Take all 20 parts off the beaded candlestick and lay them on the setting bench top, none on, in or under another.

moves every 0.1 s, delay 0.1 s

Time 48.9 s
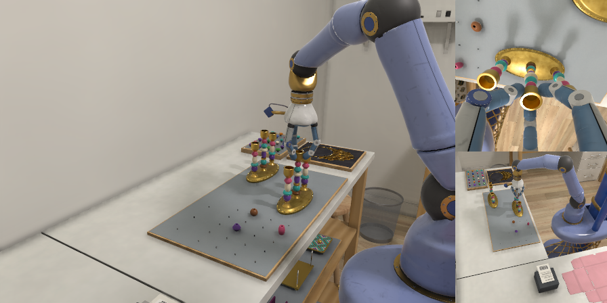C519 R549587495501600500569499573023t500481646i516510646m482509646e572496422

R500499501499448500500
R500500501499447500500
R500500501500447500500
R500500500500447501500
R500500500500448500500
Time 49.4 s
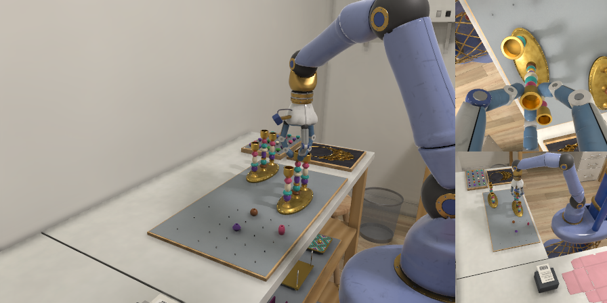C519 R549587495501600500477500597023t500481646i517509646m482509646e576496424

R500500501500447500500
R500500501500447500500
R500500501500448500500
R500500501500448500500e502500502
R499500501500447500500
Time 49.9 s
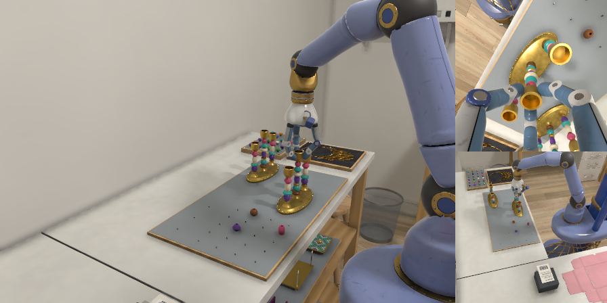C519 R549587495500600501406500535023t500481646i517509646m483509646e580495426

R499500500500447500500
R500500500500447500500
R499500500500447500500
R499500500500447500500
R500500500500448500500
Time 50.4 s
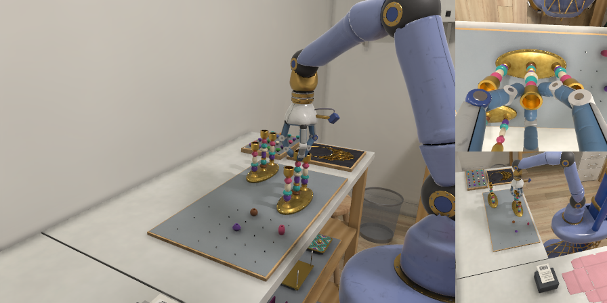C519 R549587495500600500419500441023t500481646i517509646m483509646e582495427

R500500500500452500500
R499500500500461500500
R499499500500472500500
R500498500500480500500
R500497500500487500500
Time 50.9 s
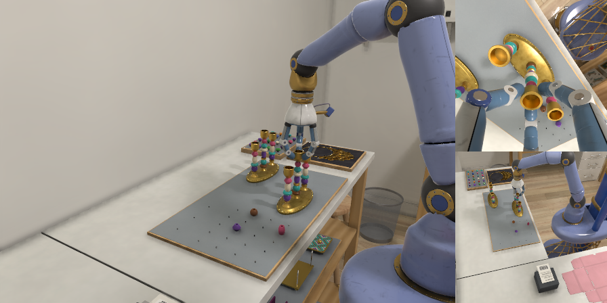C519 R549587495500600500485500401023t500481646i517509646m483509646e584495428

R500497500500494500500
R500498500501498500500
hold
hold
Rt500506498i491495496m508497497
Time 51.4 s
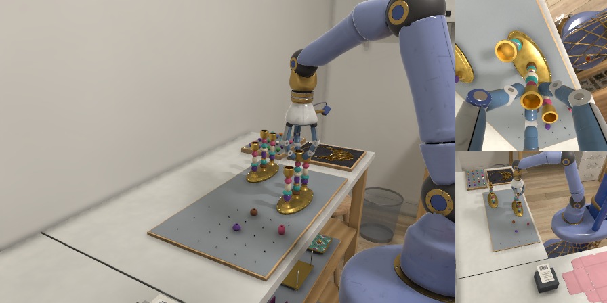C519 R549587495500600500497500400023t500481646i517509647m483510646e585495428

Rt500501500i498499500m501499500
Rt500499500i501500500m499500500
Rt500499499i501501499m499501499
Rt500498499i501501499m499501499
Rt500497500i502501500m498501500
Rt500496500i503502500m497502500
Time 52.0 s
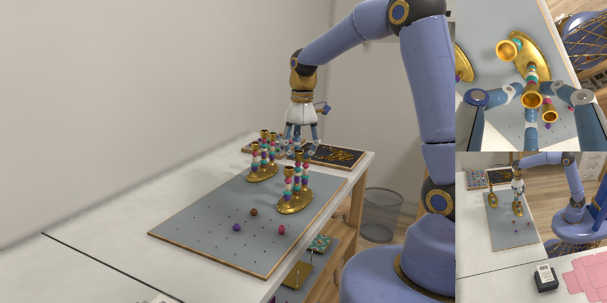C519 R549586495500600501497501400028t500479646i520511647m481511646e585494428

Ri503502500
Rt500498500
hold
R500500500500502500500m499501501
R500501500500508500500t500499501
R500502500500514500500
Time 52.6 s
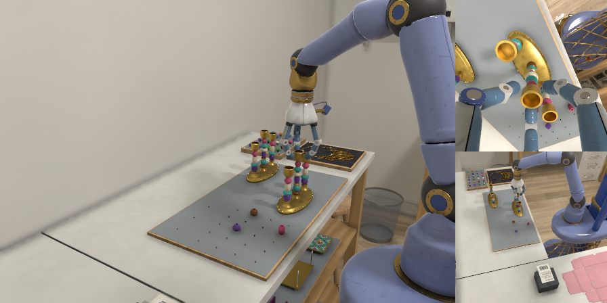C519 R549586495500600501496501400035t500475646i523513647m478513646e585495428

R500501500500520500500
R500500500500529500500
R500500500500540500500
R500500500500549501500
R500500500500552501500
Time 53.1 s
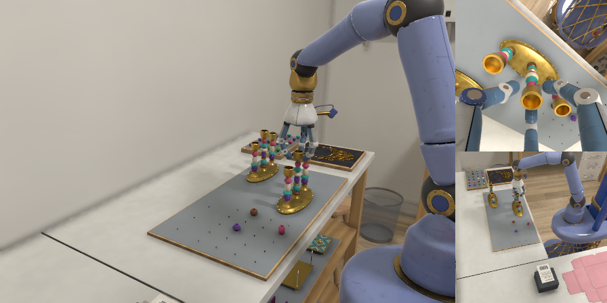C519 R549587495500600501451501413036t500474647i523513647m478513647e583495427

R500499500500552500500
R500500500499553500500
R500500500500553500500
R500500500500553500500
R500500500500553500500
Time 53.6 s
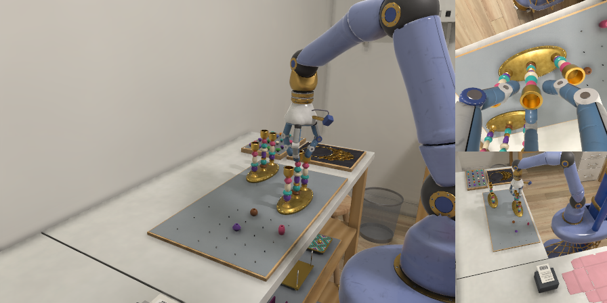C519 R549587496500600501400500493036t500474647i523513647m478513647e581495426

R500500500500552500500
R500500500500552500500
R500500499500553500500e490501496
R500499500500552500500
R499499500500552500500
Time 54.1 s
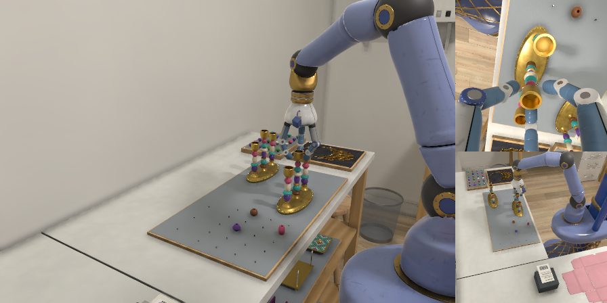C519 R549587495501600500439500579036t500474647i523513647m478513647e577495424

R500500500500553500500
R500500500500553501500
R501500500500552500500
R501500500500553500500
R500500500500553500500
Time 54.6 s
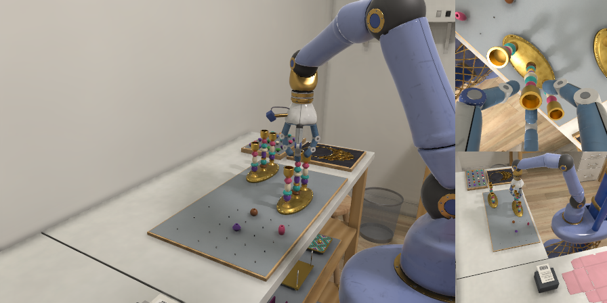C519 R549587495500600500532500595036t500474647i523513647m478513647e573496423

R500500500500552500500
R500500500500552500500
R500500500500553500500
R500499500500553500500
R500500500500553500500e485505494
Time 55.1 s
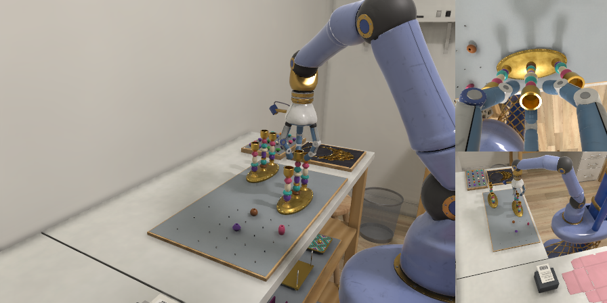C519 R549587495500600499597500525036t500474647i523513647m478513647e569497421

R499500500500548499500
R499500500500538499500
R500500500500526500500
R501500500501513500500
hold
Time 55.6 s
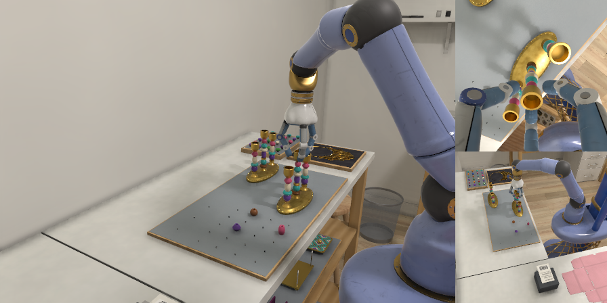C519 R549587495500600499587500450036t500474647i523513647m478513647e562500419

hold
Rt500505500i496498500m505497500
Rt500506500i495497500
Rt500506500i495497500m505497500
Rt500506500i495497500m505497500
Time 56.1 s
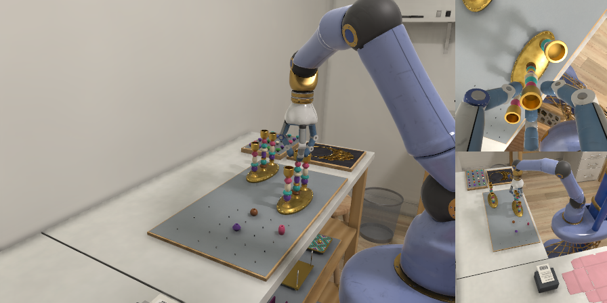C519 R549587495500600500585500447028t500479647i519511647m481511647e562500418

Rt500501500i495497500m501499500
Rt500503499i497499499m504498498
Rt500507497i492496496m509494495
Rt500510496i490494494m512493494
R500500500500496500500t500509496
R500500499499486500500
R500499499499473500500
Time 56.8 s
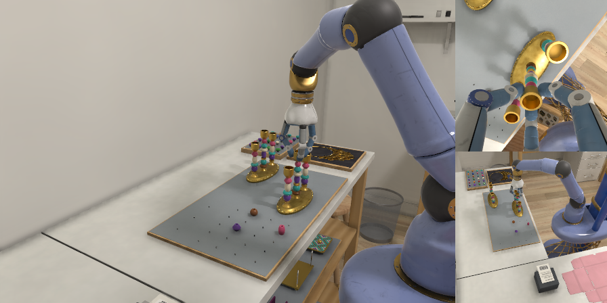C519 R549587495500600500588500452023t500481647i516510647m483510647e562500419

R500499500500459500500t500509496i490494495m511493494
R500499500500451500500t500510496i488493494m513492494
R500499500500448500500t500511495i487492493m514491493
R500499500500448500500
R501499500500447501500i487492493m515491492
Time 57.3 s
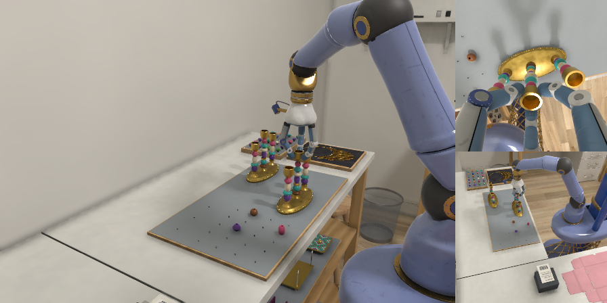C519 R549587495500600500595500531023t500481647i516509646m483510647e568498421

R501499500500447500500
R501500500500447500500
R500500500500447500500
R500499500500448500500
R500500500500448500500
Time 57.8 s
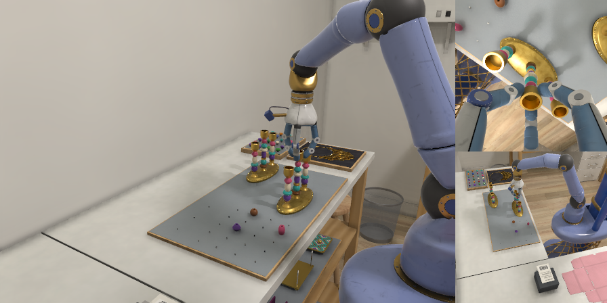C519 R549587495500600500526500597023t500481647i516509646m483510647e573496423

R500500500500447500500
R501499501500447500500
R500499501500448500500
R500500501500447500500
R500500501500447500500
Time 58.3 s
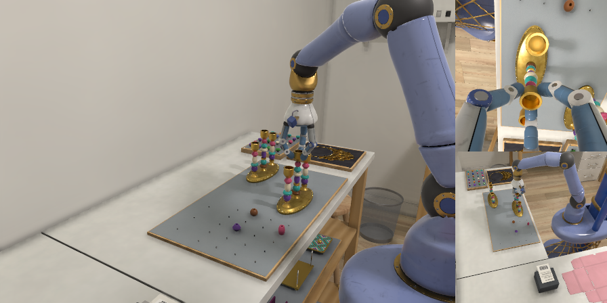C519 R549587495500600501434500575023t500481647i516509646m483510647e578495424

R500499501500447500500
R500499501500447500500
R500500501500447500500
R500500501500447500500
R500499501500448500500
